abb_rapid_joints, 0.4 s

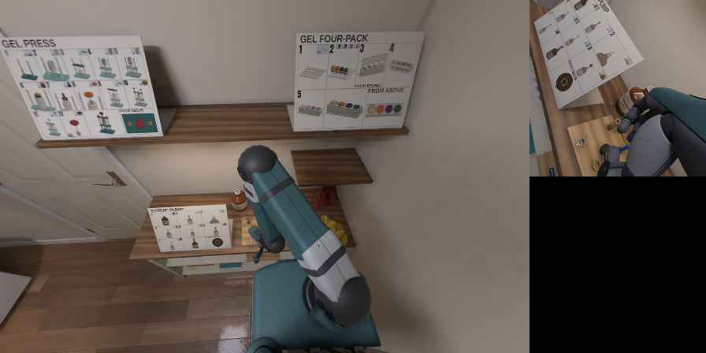R joints -36 58 142 -58 0, 320 206 1041, 0 0 -100, 81 58 0, 12, tips 17 28 106, 17 66 107, 6 43 74. Torso joints 966. Base. Camera 16 172 1912, 63 -1 -78, -2 -100 0
MoveAbsJ [-35.7,58.5,142.2,-57.6,0.2], vmax, fine, tool0;
g_MoveTo 11.9;
Set_thumb [17.3,27.9,106.3];
Set_index [17.4,66.2,107.3];
Set_middle [6.4,43.4,73.9];
Set_torso [965.5];
Set_base [0.0,0.0,0.0];

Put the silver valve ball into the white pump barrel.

MoveAbsJ [-35.6,58.5,142.3,-57.7,0.1], vmax, fine, tool0;
g_MoveTo 12.1;
Set_thumb [17.3,27.5,106.9];
Set_index [17.2,65.4,107.3];
Set_middle [6.4,43.1,73.8];
Set_base [1.8,0.0,2.9];
